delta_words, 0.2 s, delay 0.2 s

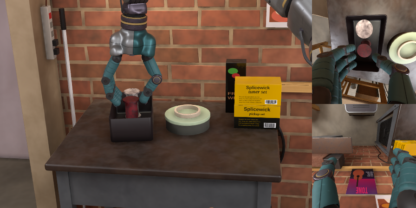R 622 457 1568, 0 100 0, -98 0 17, 202, tips 0 -119 232, 37 116 235, 0 116 235, -37 116 235. L -113 630 1622, -10 99 1, 99 10 -1, 59, tips 0 45 232, 37 -43 235, 0 -42 235, -37 -42 235. Camera 1690, -2 38 93, 100 4 0

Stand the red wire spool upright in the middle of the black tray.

R right 0 tipaway 0 L right 22 up 77 near 32 tipaway 0 open 17t500508500i500492500m500491500r500491500
